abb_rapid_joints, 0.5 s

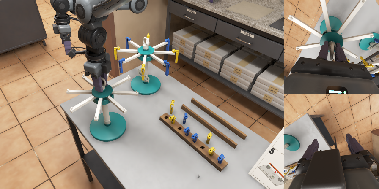R joints 29 -2 -3 75 -1 -98 5, 608 -210 1023, 9 0 -100, 0 -100 0, 94. L joints 98 21 -128 84 -56 11 -73, 536 170 1047, 0 0 -100, -72 -69 0, 25. Torso joints 697. Base. Camera 643 820 1594, -28 -68 -68, -92 39 0
T_ROB_R: MoveAbsJ [28.8,-1.5,-3.5,74.6,-1.2,-98.1,4.9], vmax, fine, tool0;
T_ROB_R: g_MoveTo 94.0;
T_ROB_L: MoveAbsJ [97.6,21.3,-127.8,83.7,-55.6,10.9,-73.2], vmax, fine, tool0;
T_ROB_L: g_MoveTo 24.8;
Set_torso [696.6];
Set_base [0.0,0.0,0.0];

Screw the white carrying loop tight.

T_ROB_R: MoveAbsJ [28.7,-1.5,-3.5,74.4,-1.2,-97.8,5.0], vmax, fine, tool0;
T_ROB_L: MoveAbsJ [98.5,20.2,-130.4,83.7,-53.5,11.9,-137.3], vmax, fine, tool0;
T_ROB_L: g_MoveTo 0.4;
Set_torso [698.9];
